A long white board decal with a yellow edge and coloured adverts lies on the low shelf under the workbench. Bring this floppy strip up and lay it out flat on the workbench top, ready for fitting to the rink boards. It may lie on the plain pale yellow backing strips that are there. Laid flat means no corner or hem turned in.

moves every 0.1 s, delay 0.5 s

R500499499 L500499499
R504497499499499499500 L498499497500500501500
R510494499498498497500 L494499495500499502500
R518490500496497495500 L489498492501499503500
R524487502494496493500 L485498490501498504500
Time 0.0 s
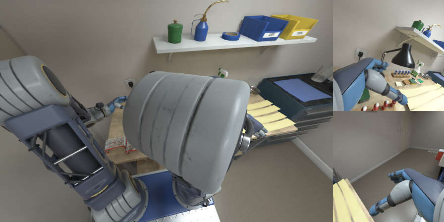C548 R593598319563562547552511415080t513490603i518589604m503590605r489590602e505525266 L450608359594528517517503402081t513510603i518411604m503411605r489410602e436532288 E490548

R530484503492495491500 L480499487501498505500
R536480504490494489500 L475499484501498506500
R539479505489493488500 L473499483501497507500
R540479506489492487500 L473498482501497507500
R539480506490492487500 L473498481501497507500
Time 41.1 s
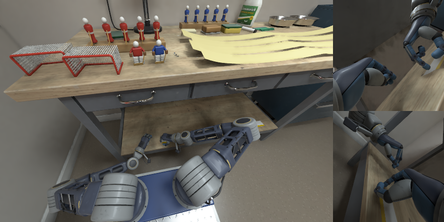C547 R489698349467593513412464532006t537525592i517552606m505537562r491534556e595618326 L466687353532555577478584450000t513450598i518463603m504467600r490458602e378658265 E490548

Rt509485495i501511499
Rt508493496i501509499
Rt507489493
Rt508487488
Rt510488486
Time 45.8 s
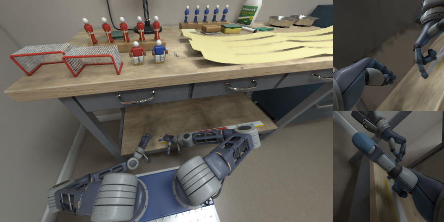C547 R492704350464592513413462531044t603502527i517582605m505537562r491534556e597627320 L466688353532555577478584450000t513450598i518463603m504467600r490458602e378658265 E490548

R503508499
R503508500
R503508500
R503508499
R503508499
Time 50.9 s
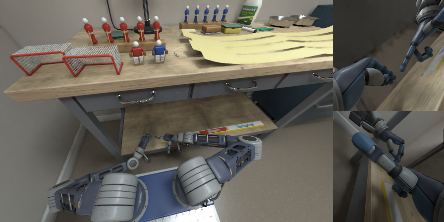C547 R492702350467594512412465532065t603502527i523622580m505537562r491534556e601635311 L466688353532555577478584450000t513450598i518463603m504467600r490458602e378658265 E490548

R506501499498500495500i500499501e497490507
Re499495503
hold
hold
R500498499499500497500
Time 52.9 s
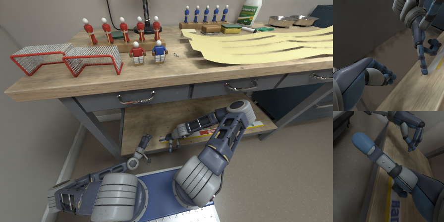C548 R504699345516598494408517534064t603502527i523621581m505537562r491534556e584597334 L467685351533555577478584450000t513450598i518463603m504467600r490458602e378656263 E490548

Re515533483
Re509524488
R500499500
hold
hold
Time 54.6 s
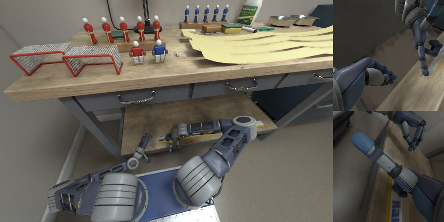C547 R503702348516599494407517534064t603502527i523621580m505537562r491534556e593618328 L466687353532555577478584450000t513450598i518463603m504467600r490458602e378658265 E490548

Ri500495505
Ri501495506
R501502500i501494506
R501505500i501495506
R501507499
R501508499499500498500
Ri500493507
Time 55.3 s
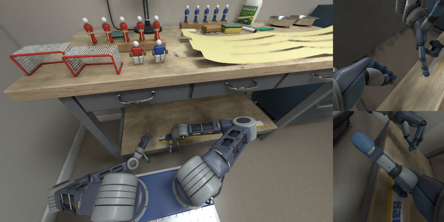C547 R503702348515599495407516534064t603502527i522621581m505537562r491534556e593619327 L466687353532555577478584450000t513450598i518463603m504467600r490458602e378658265 E490548

R501507500i500494507
R501507500i500494506
R501507499i500493508
R501507499
R501507500i500489511
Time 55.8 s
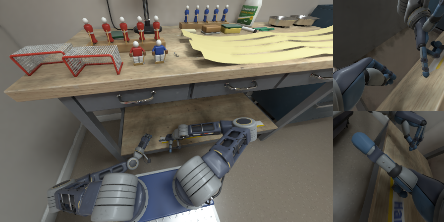C547 R503704348513599495407514534065t603502527i523622579m505537562r491534556e594620326 L466687353532555577478584450000t513450598i518463603m504467600r490458602e378658265 E490548

R501507500i501489512
hold
Ri501490511
hold
hold
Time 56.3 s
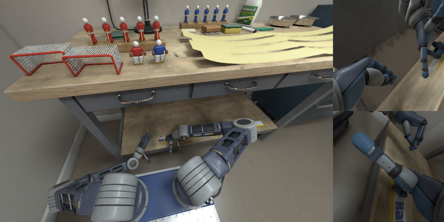C547 R503704348512599495407512534066t603502527i523624577m505537562r491534556e594621326 L466687353532555577478584450000t513450598i518463603m504467600r490458602e378658265 E490548

R502507499
R502508499
R503509499
hold
R503508498i500490512
R503508498i500490512
R504509498
R504509498
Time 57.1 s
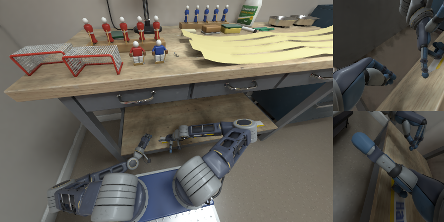C547 R503705348511599496407511534066t603502527i523625576m505537562r491534556e595621325 L466687353532555577478584450000t513450598i518463603m504467600r490458602e378658265 E490548

R505509498i499490512
hold
R505510498
R506510497i500490512
hold
R507510497
Ri501490512
R507510497
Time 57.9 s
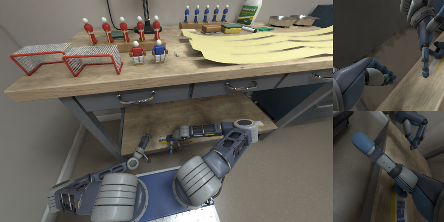C547 R504705348511599496407512534067t603502527i523626574m505538563r491534556e595621325 L466687353532555577478584450000t513450598i518463603m504467600r490458602e378658265 E490548

Ri502490512
R507510498
hold
R506510498i502490512
hold
R505507498
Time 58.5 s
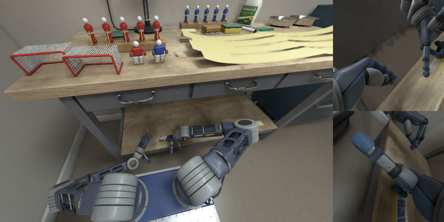C547 R505705347512599496407512534068t603502527i523627573m505538564r491534556e595621325 L466687353533555577478584450000t513450598i518463603m504467600r490458602e378658265 E490548

R503502499e490484515
R501495500e486472520
R499489500e485468519
R499490499i499492510e488474514
R500495499i497494507
R500498500i495496505
Ri494498503
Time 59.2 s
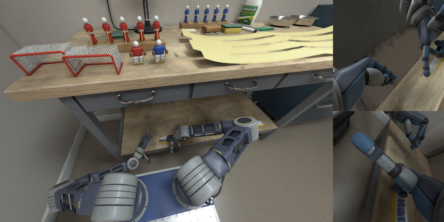C547 R505704347514599495407514534066t603502527i525624576m505537563r491534556e593615328 L466687353532555577478584450000t513450598i518463603m504467600r490458602e378658265 E490548

Ri493500500
Ri495504495e503508497
Ri497506492e508518492
Ri501506492e512525487
Ri504502498e511530485
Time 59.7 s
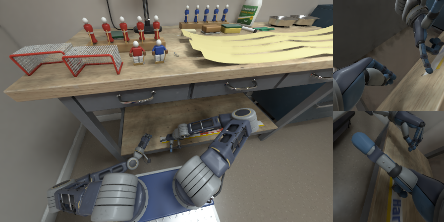C547 R504701347516599494407517533063t603501527i522617586m505537562r491534556e590608331 L466687353532555577478584450000t513450598i518463603m504467600r490458602e378658265 E490548

Ri504498502e509530485
Ri503497504
hold
hold
R499497499500501497500
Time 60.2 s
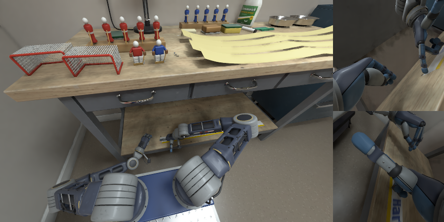C547 R505701347516598494407517534066t603501527i520624577m505537562r491534556e594617326 L466687353532555577478584450000t513450598i518463603m504467600r490458602e378658265 E490548

R498494498500503493500e490492514
R496491497500506489500e480484525
R496489497500507486500e476482529
R496490497500506488500
R497492498500504491500
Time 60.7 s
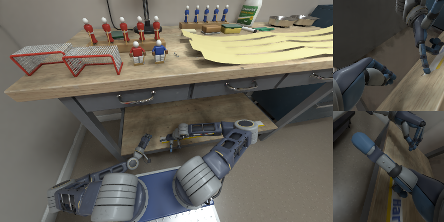C547 R505701347518598494408519534064t603501527i522621581m505537562r491534556e595621325 L466688353532555577478584450000t513450598i518463603m504467600r490458602e378658265 E490548

R498495499500502495500
hold
hold
hold
R500501499
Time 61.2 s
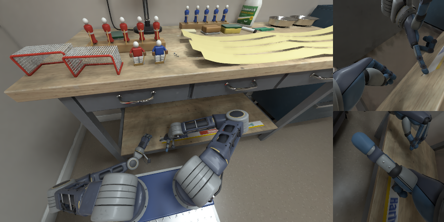C547 R503697346536593491417537543064t603501527i522621581m505537562r491534556e585615337 L466688353532555577478584450000t513450598i518463603m504467600r490458602e378658265 E490548

R500504499
R500506500
R500506500
R500506500
R501506499i500498502
Ri501497504
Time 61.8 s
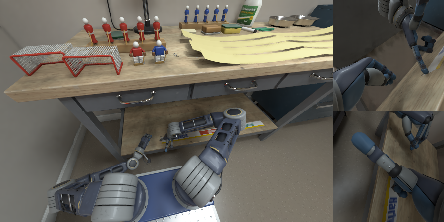C547 R503697345538592491418538543064t603501527i522621581m505537562r491534556e583615338 L466688353532555577478584450000t513450598i518463603m504467600r490458602e378658265 E490548

Ri502494506
Ri502492509
R501504500i503491509
Ri503489511
R501505499
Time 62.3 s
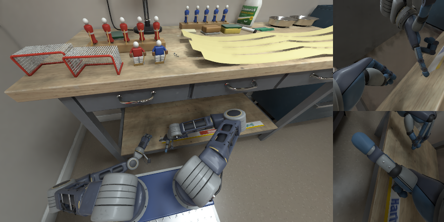C548 R503697343535593492417535544065t603501527i522623579m505537562r491534556e585614335 L467685351533555577478584450000t513450598i518463603m504467600r490458602e378656263 E490548

hold
hold
hold
hold
R503506498i502491509
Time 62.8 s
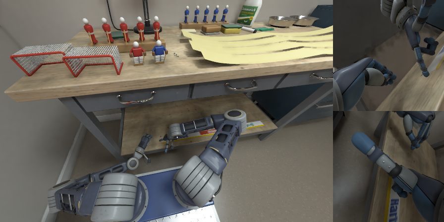C547 R503699346534594492417534544065t603501527i523621581m505537562r491534556e585616337 L466688353532555577478584450000t513450598i518463603m504467600r490458602e378658265 E490548

hold
R504505498i502492509
R504505498i502491509
R504505498
R504506498i502495506
R505506498
Ri502494506
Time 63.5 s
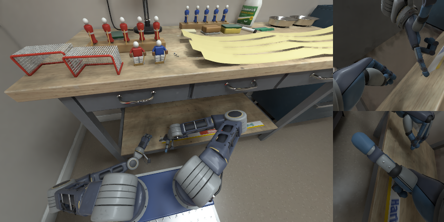C547 R503699346534594492417533544065t603501527i523621581m505537562r491534556e585617336 L466688353532555577478584450000t513450598i518463603m504467600r490458602e378658265 E490548

R504505498i502497504
R504505498i502499501
R504505498i502501498
R504505498
Ri502501499
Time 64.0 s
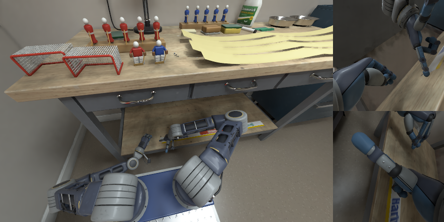C547 R504699345534594492417534544066t603501527i523624578m505537562r491534556e586616336 L466688353532555577478584450000t513450598i518463603m504467600r490458602e378658265 E490548

R503504498i502499501
R503505498i501498504
R503505499i501495508
R503504499i501492512
Ri502491513
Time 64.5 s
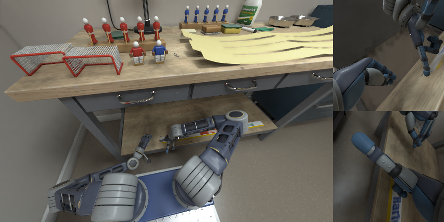C547 R505700345535593492417535544068t603501527i523627572m505537562r491534556e586616335 L466688353532555577478584450000t513450598i518463603m504467600r490458602e378658265 E490548

hold
Ri502491513
hold
R503505498
Ri502491513
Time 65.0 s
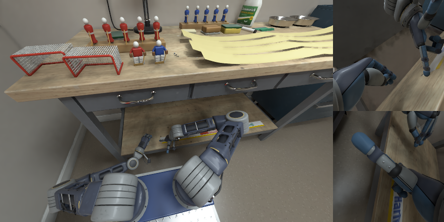C547 R505700345534594492417534544068t603501527i523627572m505537562r491534556e587616335 L466688353532555577478584450000t513450598i518463603m504467600r490458602e378658265 E490548

R504506498
R504506498
R505506498
R505506498
R505506497i502491513
R505506497
R505506498i501491513
R505506498
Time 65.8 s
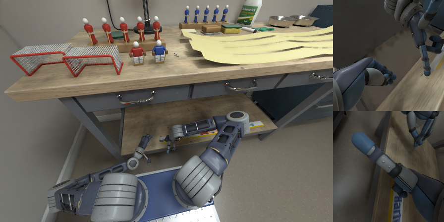C547 R505701345534594492417533544068t603501527i523628571m505537562r491534556e587617334 L466688353532555577478584450000t513450598i518463603m504467600r490458602e378658265 E490548

R506506497i501491513
R506507497
hold
Ri502491513
R505506498i503491513
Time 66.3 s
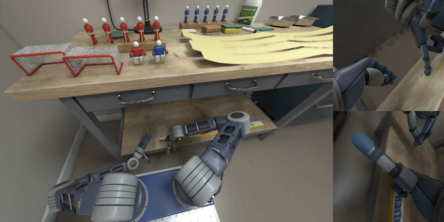C547 R506701345533594492417533544068t603501527i524628569m505537562r491534556e588617334 L466688353532555577478584450000t513450598i518463603m504467600r490458602e378658265 E490548

hold
Ri504491513
hold
R506507498
R506507497
R506507497
R506507497i502491513
R507507497
hold
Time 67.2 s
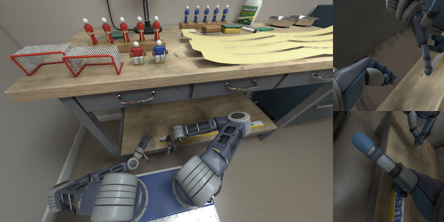C547 R506701345533594493416533544069t603501527i524629569m505537562r491534556e588617333 L466688353532555577478584450000t513450598i518463603m504467600r490458602e378658265 E490548

R507506497i501492513
R507507497
hold
R506506498i500492513
R506506498
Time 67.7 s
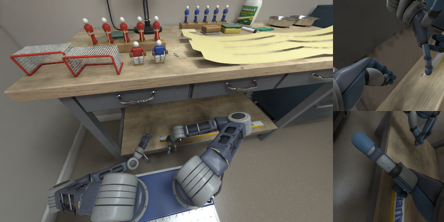C547 R507702344533594493416532544069t603501527i524629568m505537562r491534556e589617333 L466688353532555577478584450000t513450598i518463603m504467600r490458602e378658265 E490548

hold
hold
R506506498
R506507498
R507507498
R507507498i501492514
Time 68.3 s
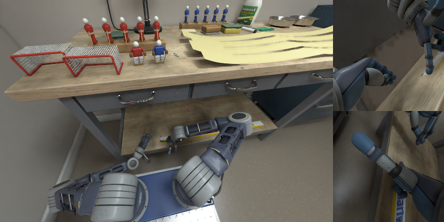C547 R508702344533594493416533544070t603501527i524631565m505537562r491534556e589616332 L466688353532555577478584450000t513450598i518463603m504467600r490458602e378658265 E490548

R507507498
R507507498i501492514
Ri501493514
R507507498
Ri501493514
R506506498i501493514
R506506497i501493514
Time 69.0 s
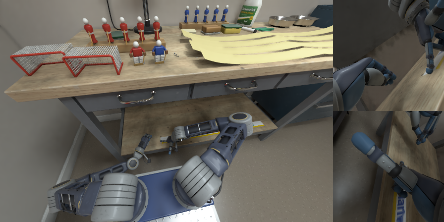C547 R509702344533594493416533544070t603501527i524631563m505537562r491534556e590616332 L466688353532555577478584450000t513450598i518463603m504467600r490458602e378658265 E490548

hold
R506506498i500494514
hold
hold
Ri500494514
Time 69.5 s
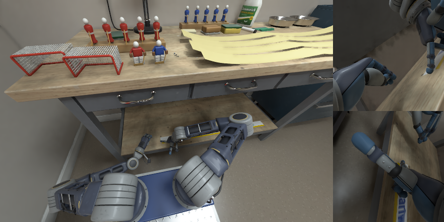C547 R509703343534594492416533544071t603501527i524633559m505537562r491534556e590616331 L466688353532555577478584450000t513450598i518463603m504467600r490458602e378658265 E490548

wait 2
R505504498
hold
R506504498
hold
R506503498
hold
Ri499494514
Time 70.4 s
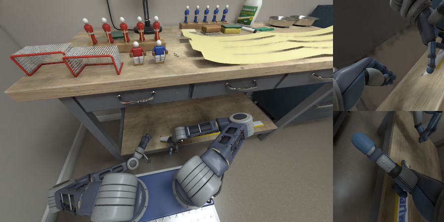C547 R510703343534594492417534543071t603501527i524634557m505537562r491534556e590616331 L466688353532555577478584450000t513450598i518463603m504467600r490458602e378658265 E490548

R505504499i498494514
R506504499i497494514
Ri496494514
R507503499
Ri496494514
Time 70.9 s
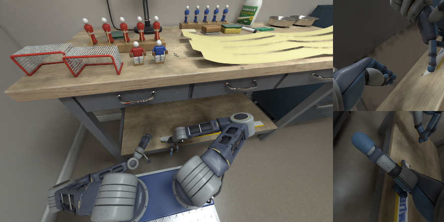C547 R511703343534594492416534543071t603501527i525633557m505537562r491534556e591615331 L466688353532555577478584450000t513450598i518463603m504467600r490458602e378658265 E490548

Ri496494514
hold
hold
R503499500
R500494501i497494514
R496489503i498494514e490493511
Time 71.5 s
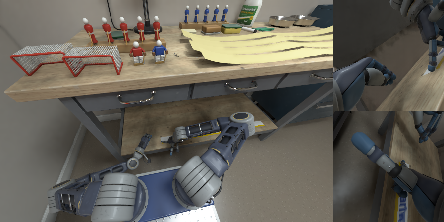C547 R511703342534594492416534543071t603501527i524633558m505537562r491534556e591615331 L466688353532555577478584450000t513450598i518463603m504467600r490458602e378658265 E490548

R492484505i498493514e488491511
R487482506i499492513e488488513
R485482506i500494509e485487514
R490488503i501495506e490491509
R504503498500500500500e504502497
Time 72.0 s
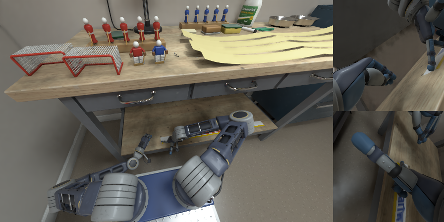C547 R510700343536593491417536543069t603501527i523630567m505537562r491534556e589612333 L466688353532555577478584450000t513450598i518463603m504467600r490458602e378658265 E490548

hold
R503503499
hold
hold
R500498501501500503500
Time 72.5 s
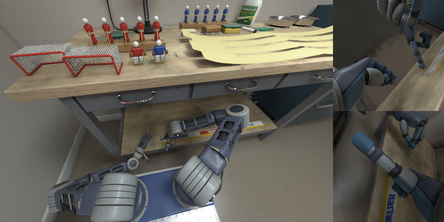C547 R506694345538592491418538543064t603501527i523620582m505537562r491534556e585609337 L466687353533555577478584450000t513450598i518463603m504467600r490458602e378658265 E490548

R500497503503500506500
R501496504504499510500
R501495505504499512500e523509475
R501494507505499513500e522510474
R500495507505499513500e517503478
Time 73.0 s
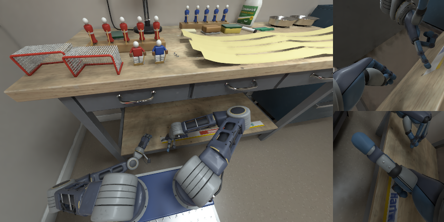C547 R506695345536593491417536543064t603501527i523620582m505537562r491534556e586609335 L466687353532555577478584450000t513450598i518463603m504467600r490458602e378658265 E490548

R501496505504500511500e513496483
R501497503503500508500e507496489
hold
R500499501
R500499500
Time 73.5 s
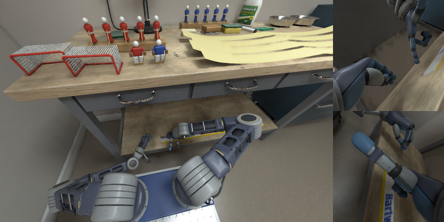C547 R506693348516599499411515544064t603501527i523620582m505537562r491534556e596612324 L466687353532555577478584450000t513450598i518463603m504467600r490458602e378658265 E490548

hold
Rt498502518i496491510
Rt480510547i491466523
R500499500t454521557i491438525
Rt433529536i496432513
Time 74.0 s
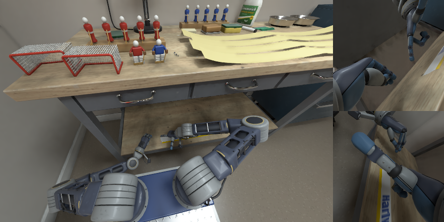C547 R506692349509600502411507544064t603501527i523620582m505537562r491534556e598610321 L466687353533555577478584450000t513450598i518463603m504467600r490458602e378658265 E490548

Rt432528497
Ri501476497
Rt482506485i500493498
Ri500496499
Rt498500498
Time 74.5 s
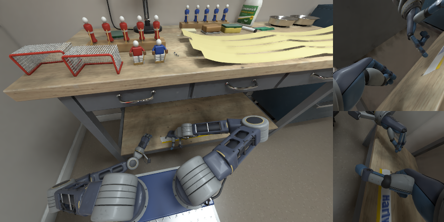C547 R506692349509600502411507544008t548525587i513556608m505537562r491534556e598610321 L466687353532555577478584450000t513450598i518463603m504467600r490458602e378658265 E490548

R500499500500500501500
R499499502501500502500
R495498508503500504500e499502501
R490496516505501507500e498503503
R486494524507501511500e496503505
